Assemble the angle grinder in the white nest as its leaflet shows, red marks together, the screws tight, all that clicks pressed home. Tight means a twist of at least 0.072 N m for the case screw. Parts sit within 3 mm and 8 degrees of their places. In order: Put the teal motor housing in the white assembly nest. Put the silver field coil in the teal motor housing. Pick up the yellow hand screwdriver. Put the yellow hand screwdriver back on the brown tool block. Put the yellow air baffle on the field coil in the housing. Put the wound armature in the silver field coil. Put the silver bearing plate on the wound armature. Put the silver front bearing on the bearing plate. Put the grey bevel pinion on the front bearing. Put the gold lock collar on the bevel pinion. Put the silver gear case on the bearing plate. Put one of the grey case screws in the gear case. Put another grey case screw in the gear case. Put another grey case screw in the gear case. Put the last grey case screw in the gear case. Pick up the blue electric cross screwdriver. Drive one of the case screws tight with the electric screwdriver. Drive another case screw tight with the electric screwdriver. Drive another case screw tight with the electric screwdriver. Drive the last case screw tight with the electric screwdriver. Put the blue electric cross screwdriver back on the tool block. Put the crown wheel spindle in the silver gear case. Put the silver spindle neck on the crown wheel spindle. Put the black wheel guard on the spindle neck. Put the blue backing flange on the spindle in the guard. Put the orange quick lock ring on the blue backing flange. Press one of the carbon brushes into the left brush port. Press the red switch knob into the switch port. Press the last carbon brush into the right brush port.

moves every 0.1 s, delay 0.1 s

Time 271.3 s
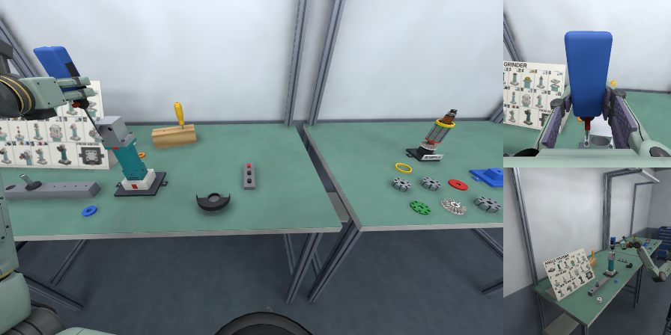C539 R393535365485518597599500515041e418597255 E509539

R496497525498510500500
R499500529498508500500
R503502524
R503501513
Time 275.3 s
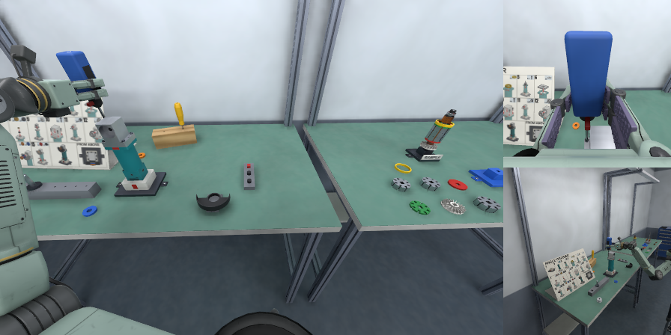C539 R393538377496517598600501503041e419596263 E509539

hold
hold
hold
hold
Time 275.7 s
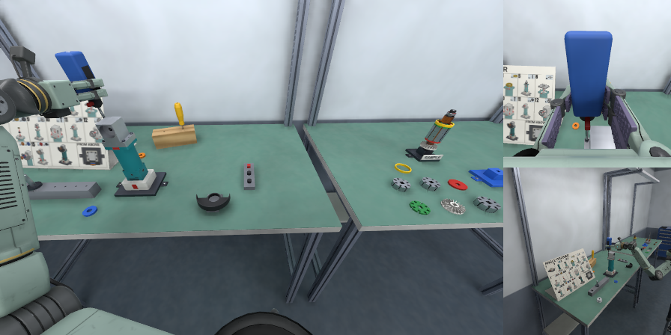C539 R392538377495517598600499505041e419597263 E509539

R501514503
hold
hold
R500511504497496499500
R500508504499491499500
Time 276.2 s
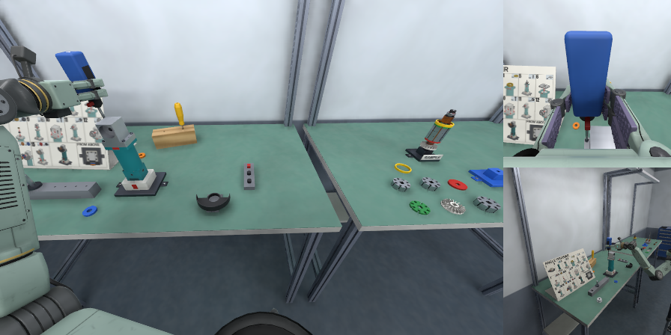C539 R392538377495517598600500505041e419597263 E509539

R500505503499493499500
R499502503
R499495502
R500489502
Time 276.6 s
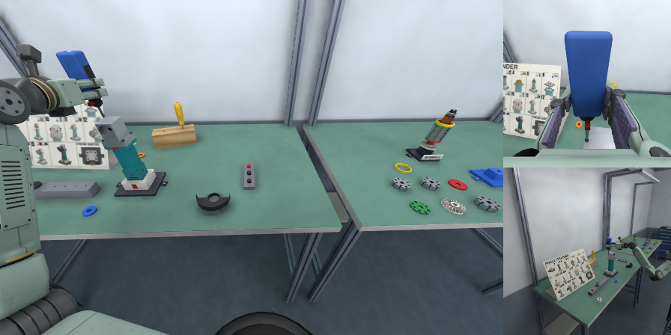C539 R393538377486518597599500514041e419596261 E509539

R501489500
hold
hold
R499500500
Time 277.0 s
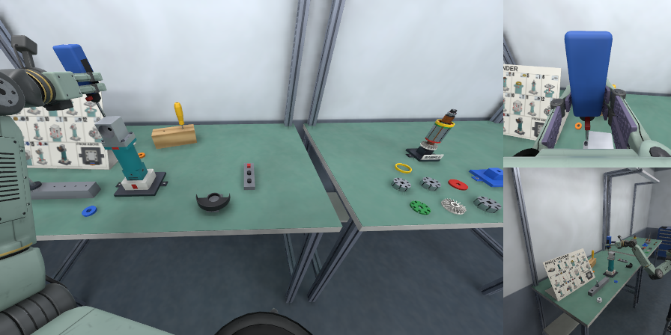C539 R393535377487518597599500514041e419593262 E509539

R499499501
R496497504500499500500
R492495509499498501500
R494501519497496503500
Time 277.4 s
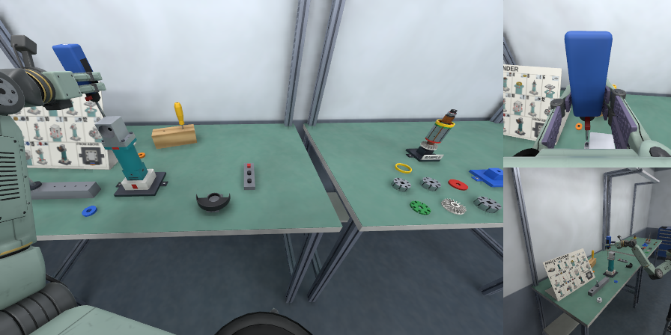C539 R392534378486518597599500514041e419592263 E509539

R500508530496493504500
R504514541495490502500
R506516550494488500500
R507519554496487498500
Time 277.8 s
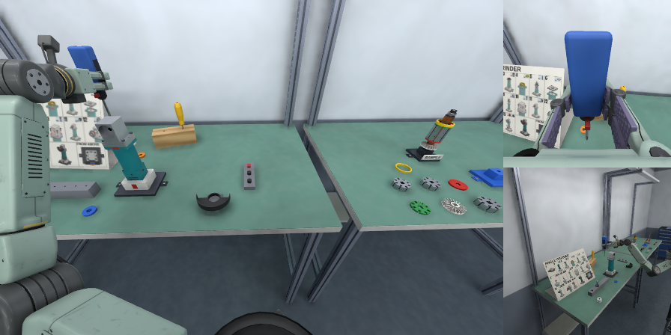C539 R390537390476524594597504523041e420587271 E509539

R508521557498487496500
R508523555500488495500
R509525554502489496500
R509528552504489498500
